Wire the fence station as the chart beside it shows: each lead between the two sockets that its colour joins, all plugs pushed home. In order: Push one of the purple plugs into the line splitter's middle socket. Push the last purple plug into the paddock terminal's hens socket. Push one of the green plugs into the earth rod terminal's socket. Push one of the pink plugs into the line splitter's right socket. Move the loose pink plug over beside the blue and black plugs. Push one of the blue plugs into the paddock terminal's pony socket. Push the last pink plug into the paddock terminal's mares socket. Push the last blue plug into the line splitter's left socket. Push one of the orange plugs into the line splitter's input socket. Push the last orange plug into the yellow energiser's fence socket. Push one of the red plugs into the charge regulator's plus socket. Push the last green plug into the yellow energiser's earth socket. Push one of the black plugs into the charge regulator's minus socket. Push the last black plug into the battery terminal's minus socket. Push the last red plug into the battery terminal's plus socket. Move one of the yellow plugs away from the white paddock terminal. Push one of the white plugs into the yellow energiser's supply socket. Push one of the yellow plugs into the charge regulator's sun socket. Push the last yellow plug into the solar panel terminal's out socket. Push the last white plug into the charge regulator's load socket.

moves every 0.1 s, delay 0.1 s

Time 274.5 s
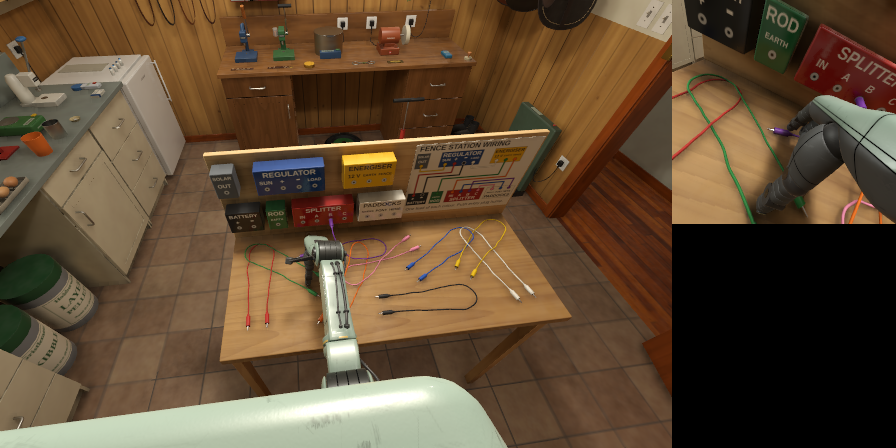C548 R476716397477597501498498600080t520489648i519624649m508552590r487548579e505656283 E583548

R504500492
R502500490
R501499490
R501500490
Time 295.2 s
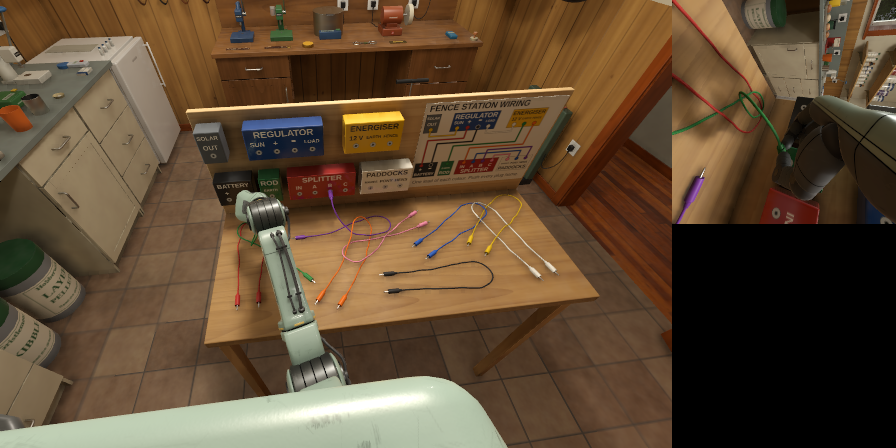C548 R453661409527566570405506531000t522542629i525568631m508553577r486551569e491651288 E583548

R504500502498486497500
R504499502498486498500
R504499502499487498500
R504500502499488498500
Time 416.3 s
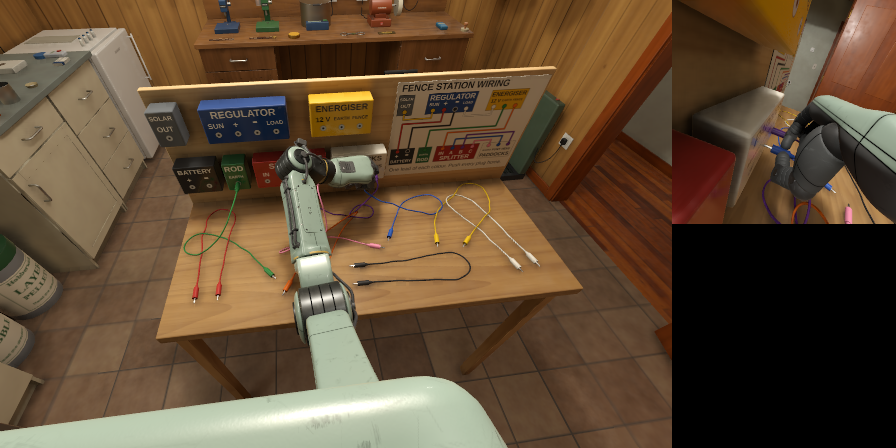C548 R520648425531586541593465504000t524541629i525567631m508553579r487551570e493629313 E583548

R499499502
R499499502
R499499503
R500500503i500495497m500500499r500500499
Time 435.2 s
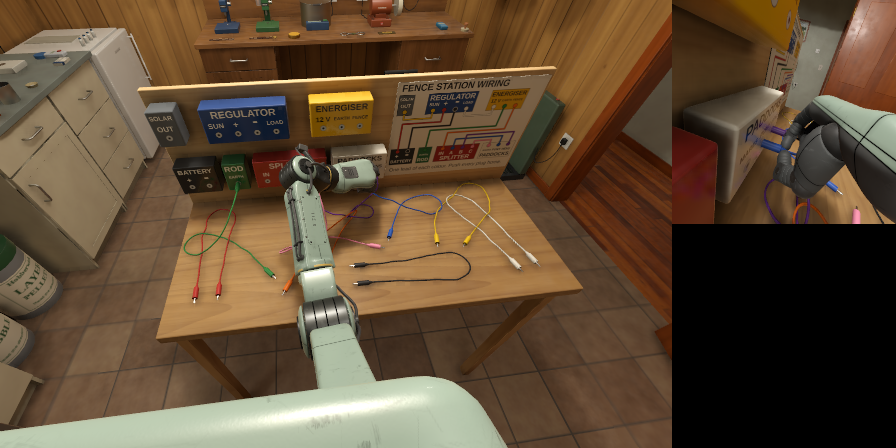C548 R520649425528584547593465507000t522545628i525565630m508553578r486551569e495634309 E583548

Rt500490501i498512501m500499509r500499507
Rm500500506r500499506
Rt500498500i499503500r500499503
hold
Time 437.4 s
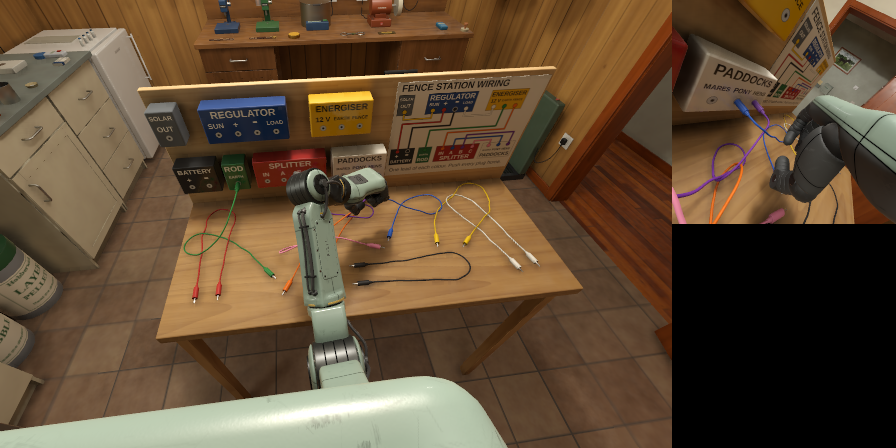C548 R522646399529593523576463554010t522535629i523577631m508553589r486548580e499647295 E583548

R507508487489490496500
R506508488489490496500
R506510489489490495500
R505510490489490495500
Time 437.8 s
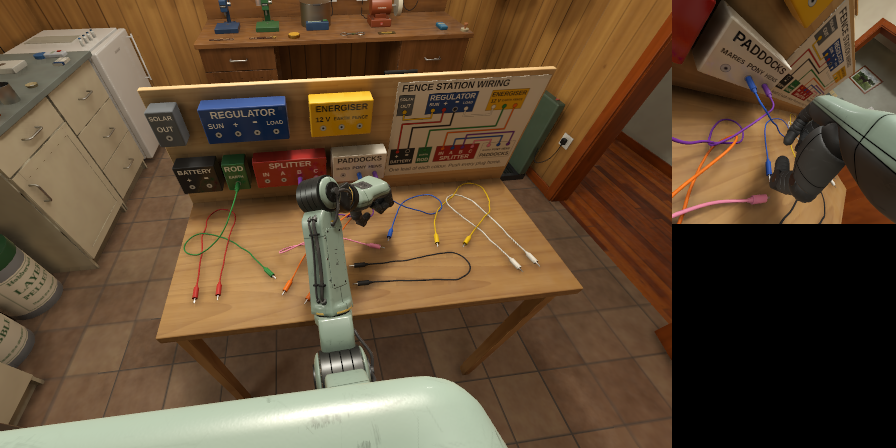C548 R526650392533594512564469571010t522535629i523577631m508553589r486548580e501650292 E583548

R504510490489490496500
R503511491489490496500
R502512491489489495500
R501513491489489495500
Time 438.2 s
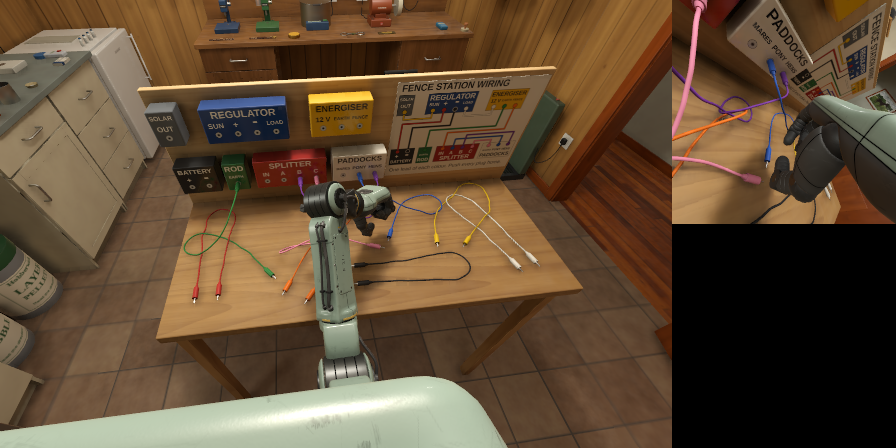C548 R528655387538592501549478584010t522535629i523577631m508553589r486548580e503652290 E583548

R500514492489490496500
R500515493490491496500
R500514494491492496500
R500512496492493497500
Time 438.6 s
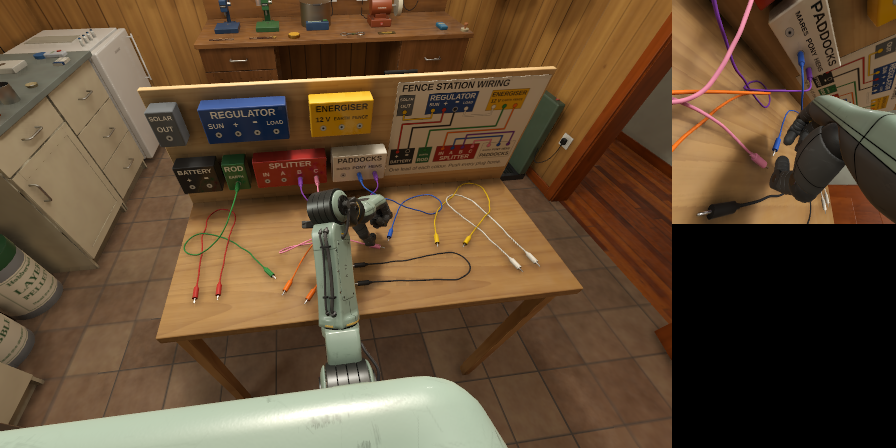C548 R528662383545589493534490593010t522535629i523577631m508553589r486548580e504654287 E583548

R500509497494494498500
R500506498496496499500
R500504499498498499500
hold
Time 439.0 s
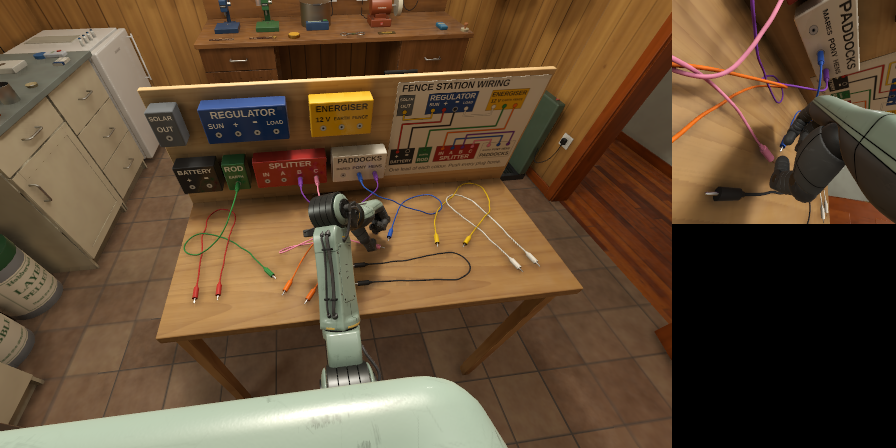C548 R528665381548587489527497596010t522535629i523577631m508553589r486548580e504654286 E583548

hold
hold
R500501500
R500503500
R500507500
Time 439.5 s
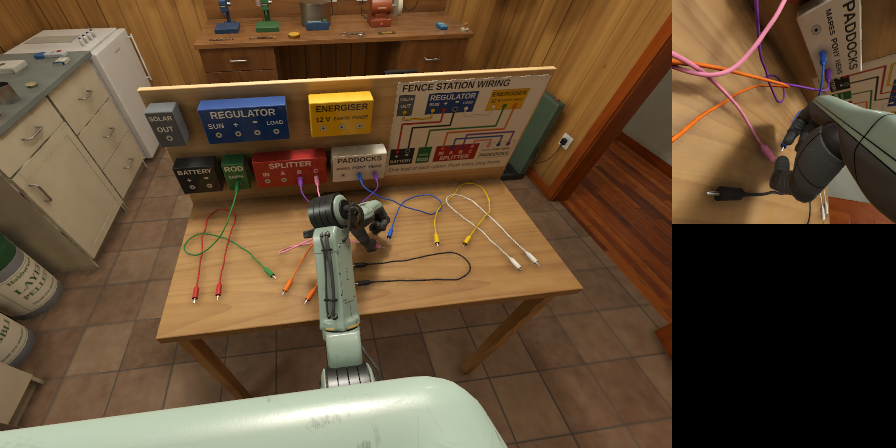C548 R528666381548587489527497596010t522535629i523577631m508553589r486548580e504654286 E583548

R500509500500501501500
R500512501
R499514501
R499513500501500501500
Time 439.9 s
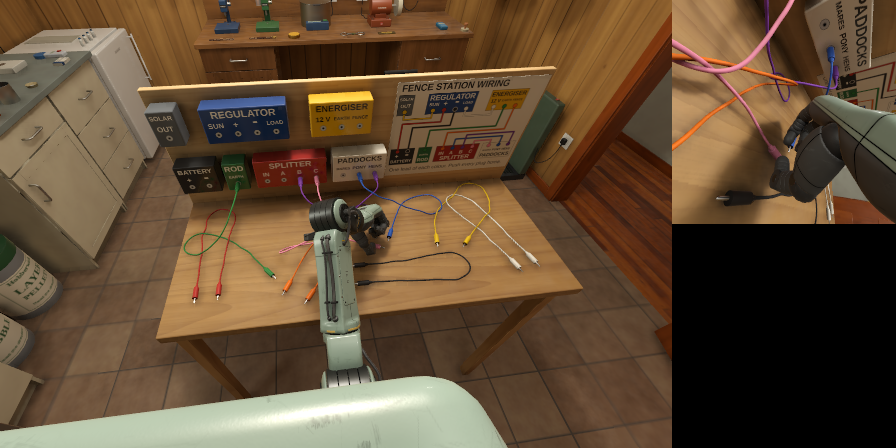C548 R528670382547587489528498596010t522535629i523577631m508553589r486548580e505655285 E583548

R499509501
R500506501
R499505500500501500500
hold
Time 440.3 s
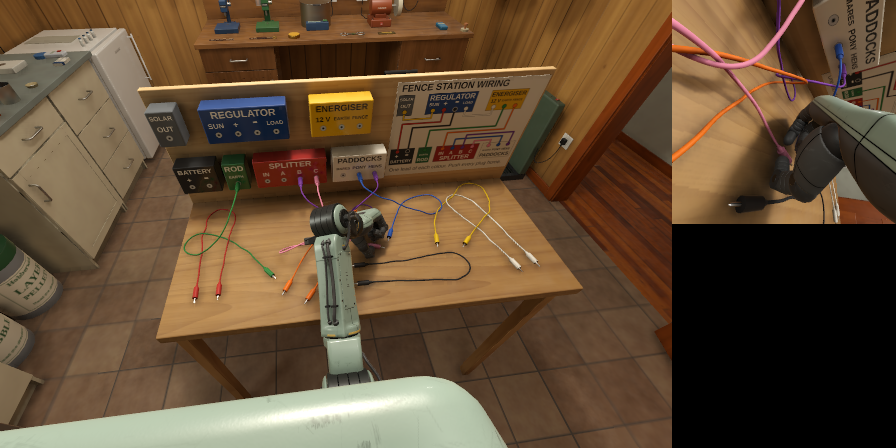C548 R528674382547588490528496596010t522535629i523577630m508553589r486548580e505656283 E583548

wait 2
Rt500503500i500497500
Rt500504500i500495500
Rt500504500
Ri500496501
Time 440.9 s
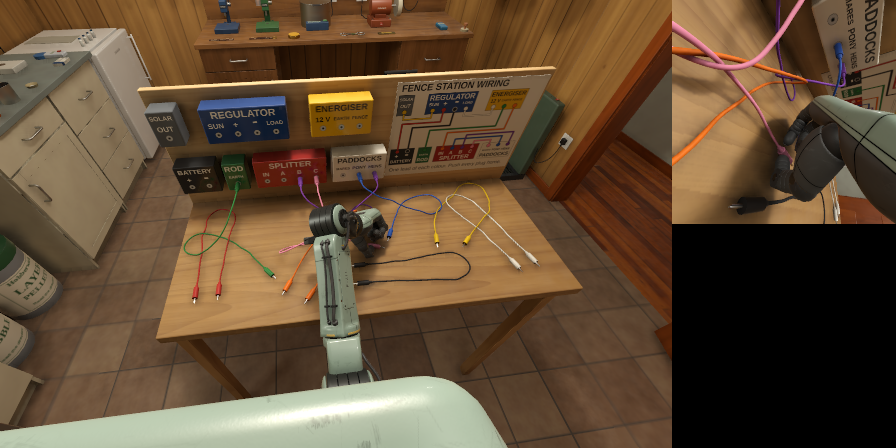C548 R528674382547588490529496596007t522538629i524575630m508553589r486548580e505656283 E583548

Rt500502500i500496501
Ri500496501
Rt500503500i501495500
Rt500503500i501495500
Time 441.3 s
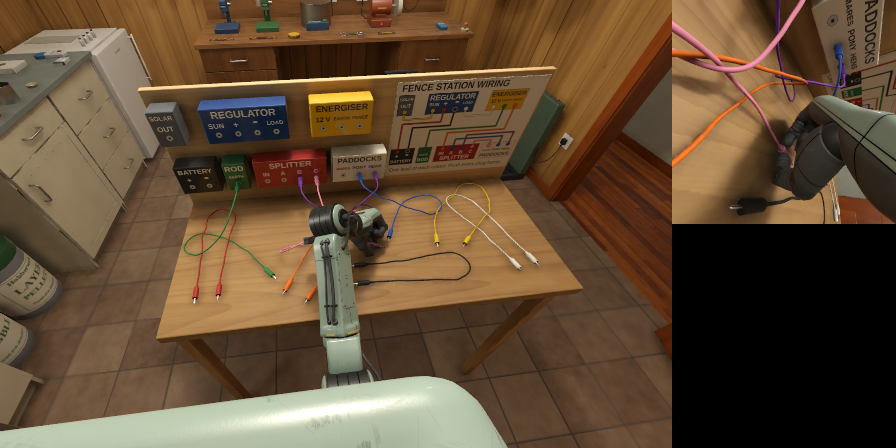C548 R528674383547588490529496596002t522540629i524572630m508553589r486548580e505656283 E583548

Rt500504500i500495500
Rt500500499i500499500
Rt501502498i501497499m500500497r500501497
Rt501504497i501496498m500499496r500500496
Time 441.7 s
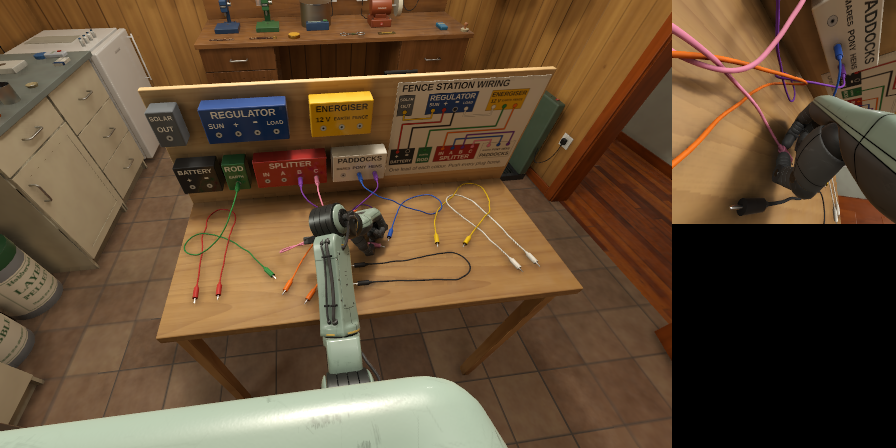C548 R528673383547588490529496596000t522542629i524569631m508553589r486548580e505656284 E583548

hold
R500502498t501505498i501495498m500500496r500500497
R500499498t501506497m500500496r500500497
R501496499t501507497i501493497m500500496r500500497
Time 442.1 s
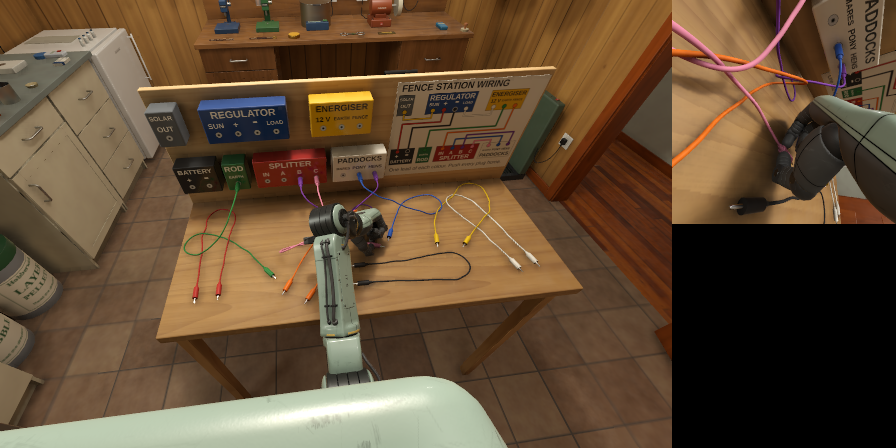C548 R528674382547588489529496596000t522542628i525569630m508552585r486548575e505656283 E583548

R501492500t501506498i501494498m500500496r500501497
R500490500t500503499i500496499m500500496r500501497
R500489500i500497499r500501497
R500491500m500501498r500501498
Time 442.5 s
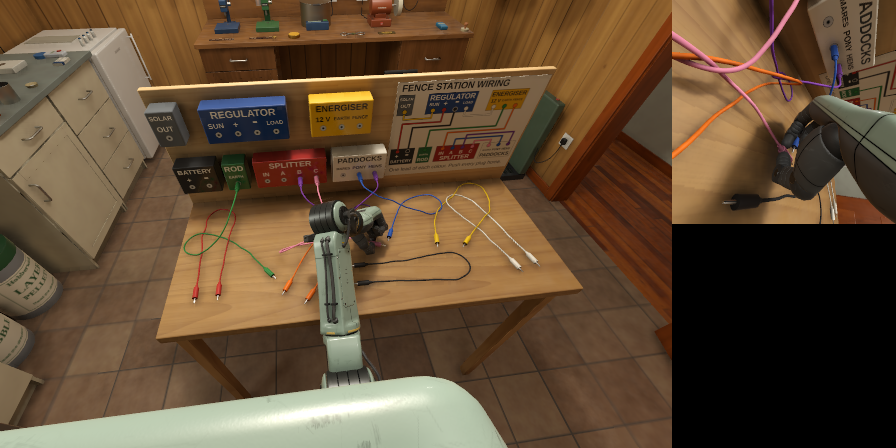C548 R528671382547588489528497596000t522542629i525569631m508552579r486549571e504655284 E583548

Rm500501500
hold
R500500500
hold
R500499500500499500500
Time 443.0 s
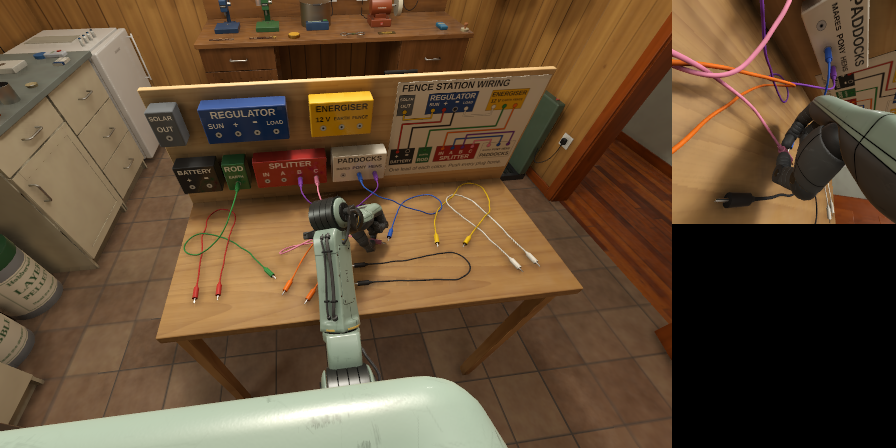C548 R528669382547588489528497596000t522542629i524569631m508553578r486550569e504655285 E583548

R499498501500498500500
R498495501500496501500
R496492502499494501500
R496489504499492501500
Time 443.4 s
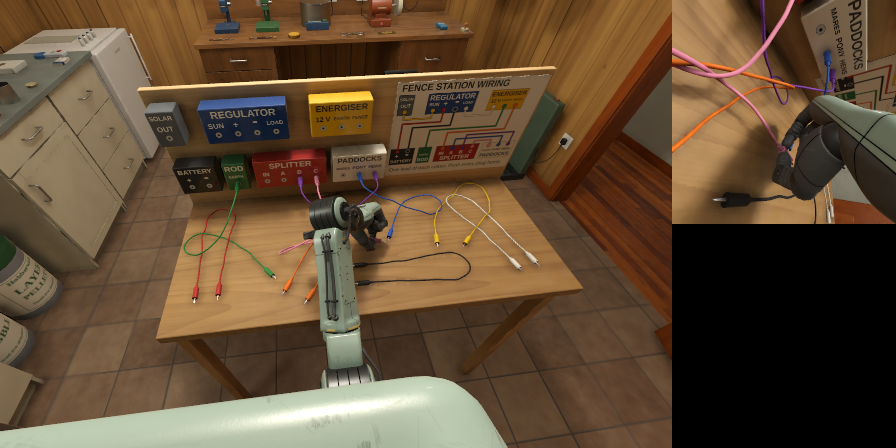C548 R528668382547588491525497597000t522542629i524569631m508553578r486550569e505655285 E583548

R494486505499490501500
R494485506499489501500
R494484506499488501500t501504498
R494485506499488501500
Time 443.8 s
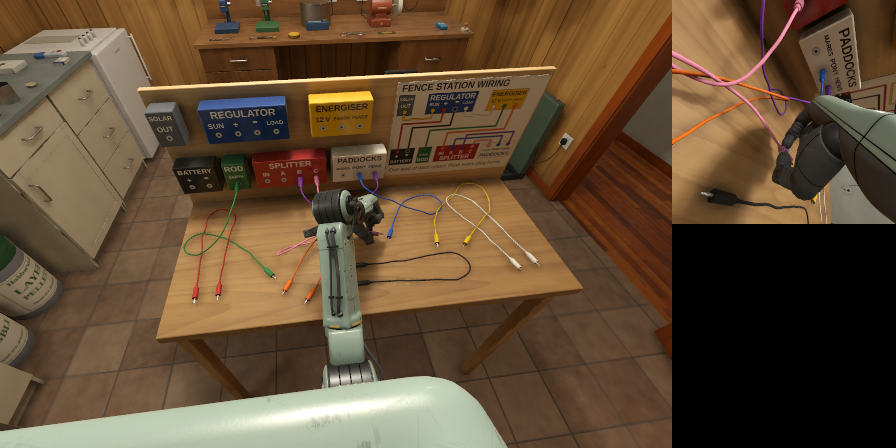C548 R525662385547588496511499599000t522542629i524569631m508553578r486550569e505654287 E583548

R494487506499488501500i501496498m500500499r500501499
R494488507499488501500t501505498i501495497
R493488507498487500500m500501498r500501499
R493490507498487500500t501506497i501494497
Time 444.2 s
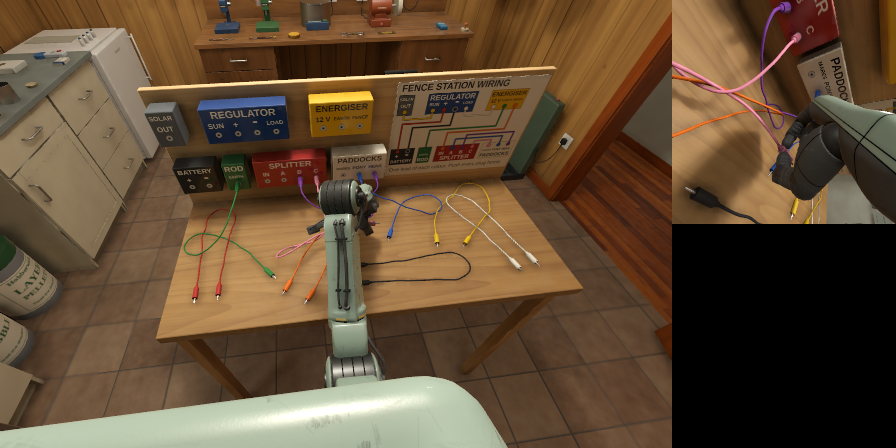C548 R523656388546589503492501600000t522542629i525569631m508553578r486551569e506652291 E583548

R494492507498488500500t501507497r500500499
R494493507498488499500
R494494506498488499500t501508497i501493497
R493494506498488499500
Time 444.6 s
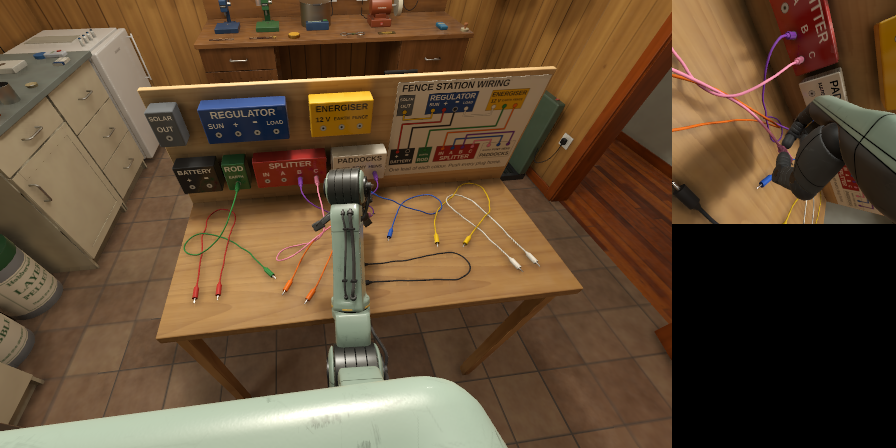C548 R520652391546588509473504596000t522542629i524569630m508554576r486551568e508649294 E583548

R493494506498488499500
R494494506497488499500
R494495506497488499500
R494495506498488499500
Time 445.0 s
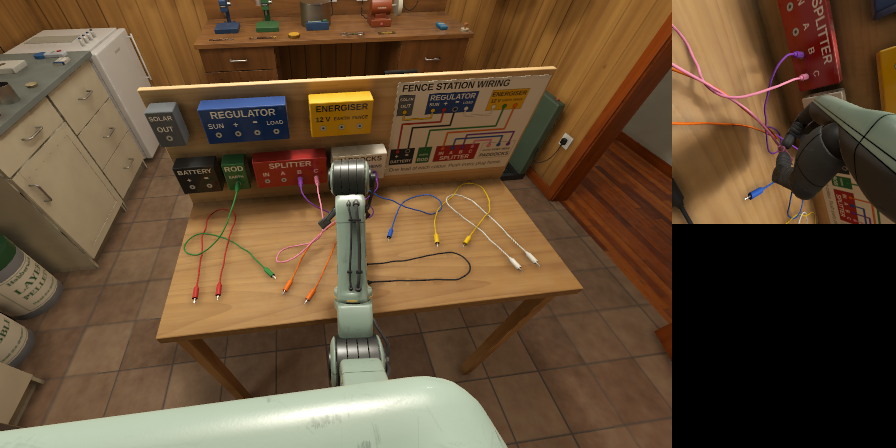C548 R518649394546588514456509589000t522542629i524569631m508554576r486551568e509646298 E583548

R495495506498488499500
R495495506498488499500
R494495507498488499500
R494496506498488498500
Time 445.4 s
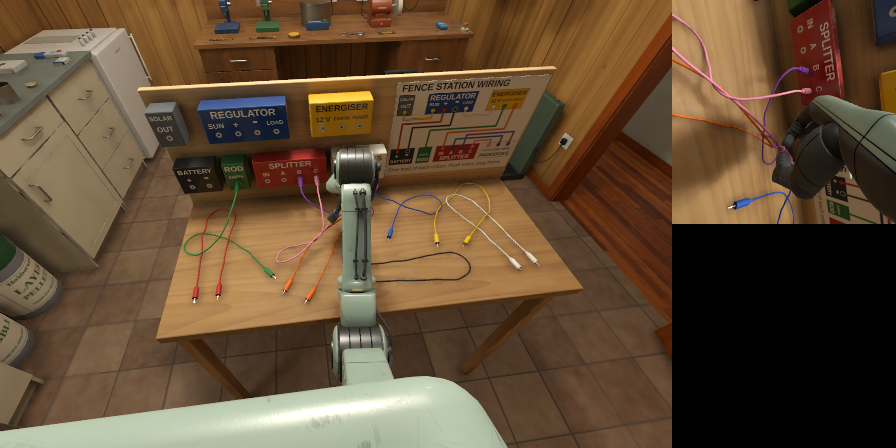C548 R515647398544588519440513579000t522542629i524569631m508554576r486551568e510643301 E583548

R495496506498488498500
R495496506498488498500
R496497506498488498500
R496497507498488499500
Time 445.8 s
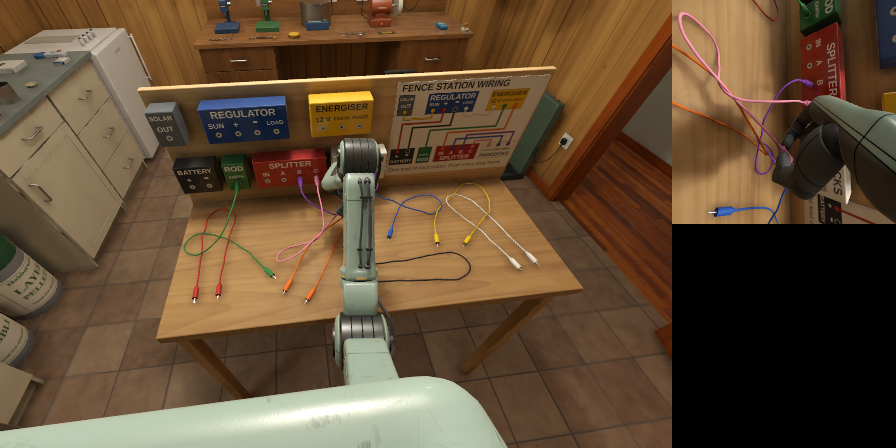C548 R513645401543587525427517566000t522542629i524569631m508554576r486551568e510640305 E583548

R496498506498488499500
R497497506498487498500
R497498507498487498500
R498499507498488498500
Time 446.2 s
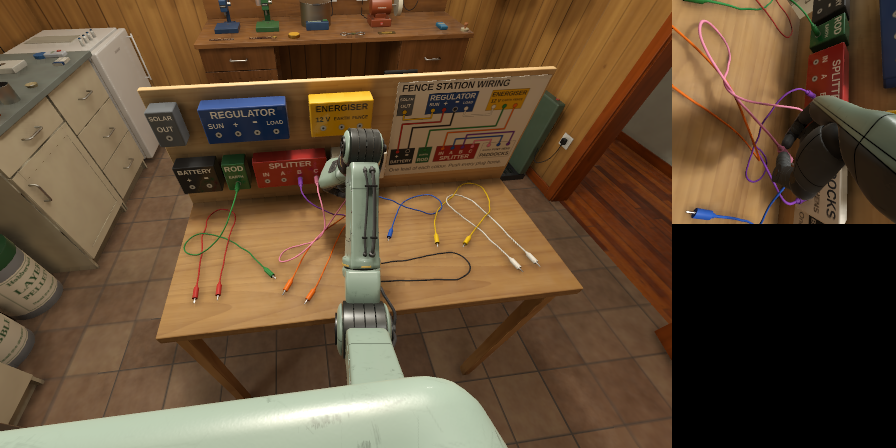C548 R512644404540587530416522550000t522542629i524569631m508554576r486551568e512636309 E583548

R499499507499488498500
R499500506499488498500
R500500506499488498500
R500501505499488498500
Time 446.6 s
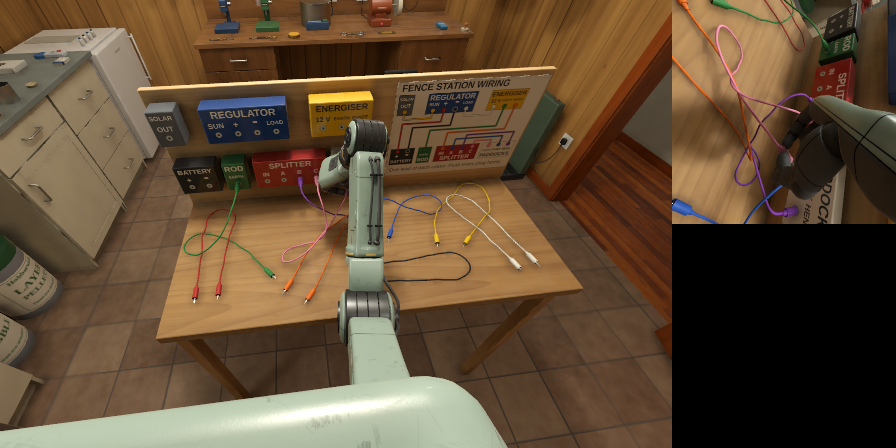C548 R511644408537586535409526533000t522542629i524569631m508554576r486551568e513632312 E583548

R500502504500488497500
R500502504500488497500
R501502505500488498500t501506497
R501502505500488498500t501507497i501493496
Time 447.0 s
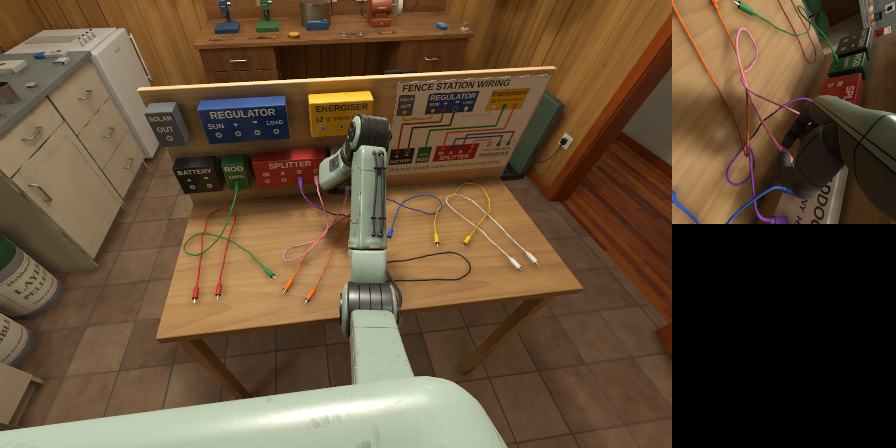C548 R511645411534585541406530515000t522542629i524569631m508554576r486551568e514629315 E583548

R500503505499488498500t501508496
R499503506499489498500t501506497
R499502508500490498500i501494496
R499501510500493498500t501505498i501495497m500500499
